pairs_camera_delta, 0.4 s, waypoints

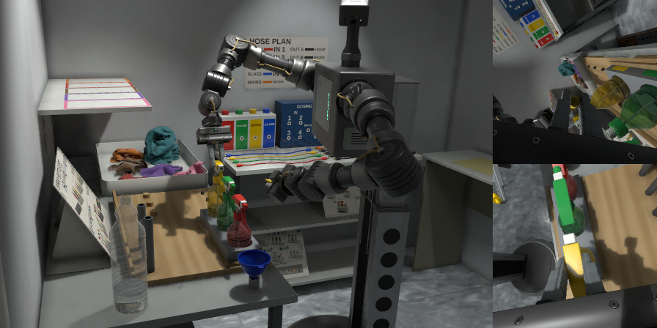R -95 -2 1601, 15 97 -20, -94 8 -32, 21. L 79 60 1509, -34 2 94, -58 78 -23, 13. Base. Camera 695, 2 -96 -29

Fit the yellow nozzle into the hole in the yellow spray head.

R: position x=+0 y=+0 z=+0 grip=-21 | L: position x=-6 y=-18 z=-30 rotation rx=-10.3 ry=+2.9 rz=+13.9 grip=-13 | base forward=+0 left=+0 turn_left=+0.0
